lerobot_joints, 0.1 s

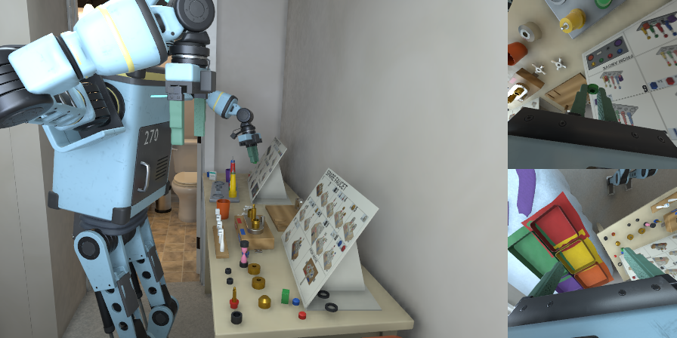R joints 122 77 -84 110 -74 115 -143, 337 -428 1232, 0 0 -100, 0 100 0, 110. L joints 46 105 -60 110 105 -49 -30, 322 535 997, 28 -18 -94, 52 85 -1, 19. Torso joints 515. Base. Camera 549 -1049 1317, -14 97 -22, 99 15 4
{"right_j1.pos": 121.9, "right_j2.pos": 77.1, "right_j3.pos": -83.9, "right_j4.pos": 110.0, "right_j5.pos": -73.8, "right_j6.pos": 115.2, "right_j7.pos": -143.1, "right_grip.pos": 100, "left_j1.pos": 46.0, "left_j2.pos": 105.3, "left_j3.pos": -59.9, "left_j4.pos": 110.4, "left_j5.pos": 105.1, "left_j6.pos": -49.2, "left_j7.pos": -29.6, "left_grip.pos": 18, "t1.pos": 514.7, "forward.pos": 0.0, "left.pos": 0.0, "turn_left.pos": 0.0}

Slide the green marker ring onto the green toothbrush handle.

{"right_j1.pos": 121.9, "right_j2.pos": 77.1, "right_j3.pos": -83.8, "right_j4.pos": 110.0, "right_j5.pos": -73.8, "right_j6.pos": 115.3, "right_j7.pos": -143.1, "right_grip.pos": 100, "left_j1.pos": 44.1, "left_j2.pos": 109.8, "left_j3.pos": -62.1, "left_j4.pos": 113.9, "left_j5.pos": 102.5, "left_j6.pos": -45.5, "left_j7.pos": -19.5, "left_grip.pos": 0, "t1.pos": 514.7, "forward.pos": 0.0, "left.pos": 0.1, "turn_left.pos": 0.0}
